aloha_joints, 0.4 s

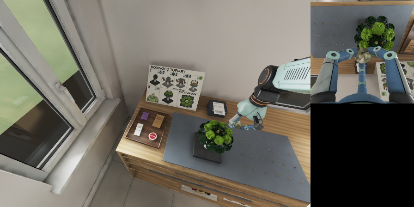R joints 7 15 108 0 54 -66, 442 -53 1081, -2 0 -100, 52 85 -1, 31, tips 0 -22 146, 20 12 147, -22 12 147. Torso joints 320. Base. Head 15 48. Camera 44 230 1570, 65 17 -74, 26 -97 0
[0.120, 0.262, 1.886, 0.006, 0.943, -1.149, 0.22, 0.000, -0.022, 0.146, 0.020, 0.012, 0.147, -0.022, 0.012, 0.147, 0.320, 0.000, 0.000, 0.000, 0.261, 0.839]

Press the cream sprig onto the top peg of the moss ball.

[0.008, 0.272, 1.943, 0.008, 0.861, -1.061, 0.11, 0.000, -0.016, 0.144, 0.011, 0.008, 0.143, -0.012, 0.007, 0.143, 0.320, 0.000, 0.000, 0.000, 0.261, 0.839]
